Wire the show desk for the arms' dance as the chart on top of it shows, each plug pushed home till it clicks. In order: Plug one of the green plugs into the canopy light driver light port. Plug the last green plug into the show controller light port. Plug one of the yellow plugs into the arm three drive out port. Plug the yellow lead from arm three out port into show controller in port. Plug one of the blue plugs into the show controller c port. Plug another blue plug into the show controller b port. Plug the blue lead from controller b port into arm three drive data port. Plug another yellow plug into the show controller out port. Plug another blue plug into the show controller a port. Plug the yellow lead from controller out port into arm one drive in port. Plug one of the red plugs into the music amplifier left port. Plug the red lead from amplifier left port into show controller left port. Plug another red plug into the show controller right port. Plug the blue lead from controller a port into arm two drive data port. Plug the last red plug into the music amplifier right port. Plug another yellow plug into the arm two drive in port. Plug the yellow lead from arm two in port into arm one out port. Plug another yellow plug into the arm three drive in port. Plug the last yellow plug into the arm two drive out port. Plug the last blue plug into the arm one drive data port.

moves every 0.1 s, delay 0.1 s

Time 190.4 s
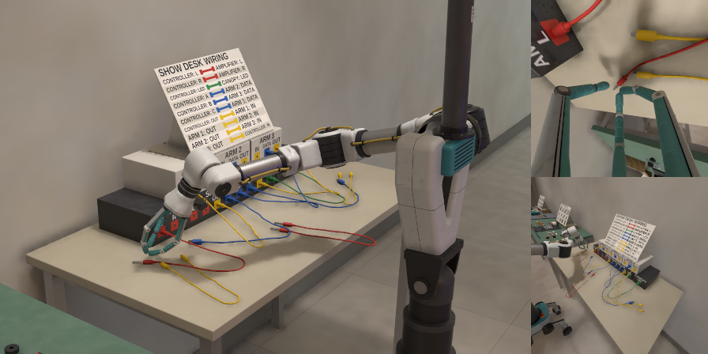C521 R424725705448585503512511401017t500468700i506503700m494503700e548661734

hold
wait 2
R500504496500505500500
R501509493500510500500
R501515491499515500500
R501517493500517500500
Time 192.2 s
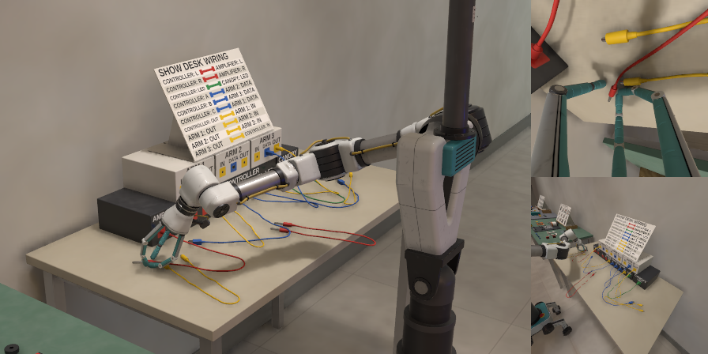C521 R424734703449585514490510401019t500464700i502502698m492503700e546668726

hold
Rt500505500
Rt500504501i501501502
Rt500504501
R500504500t500505500
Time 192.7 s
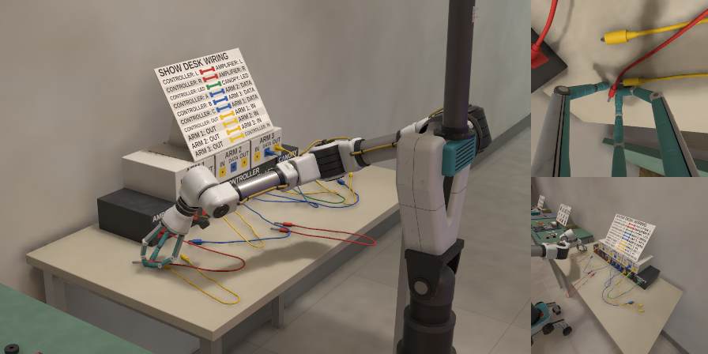C521 R424735703450585514490510401011t500472700i501500698m492503701e546668726

R500505500t500506500
R500506500t500506499
Rt500506499
Rt500502499
Rt500512497i489493495m519491492
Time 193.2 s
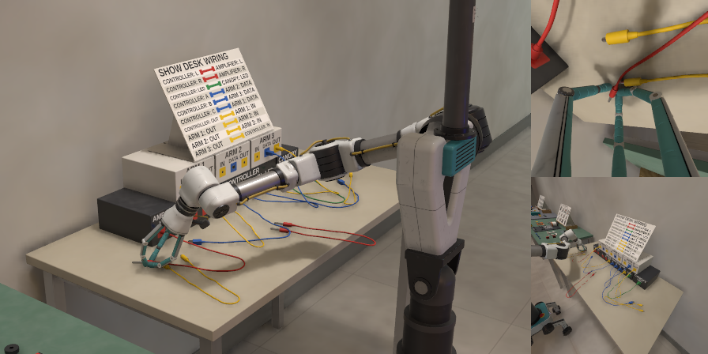C521 R424735703449585514490510401008t500477699i500500698m492503701e546668726

Rt500523492i476486486m532483482
Rt500530488i467481479m541478475
R501504499
R501502499t500527490
R501498499e499496502
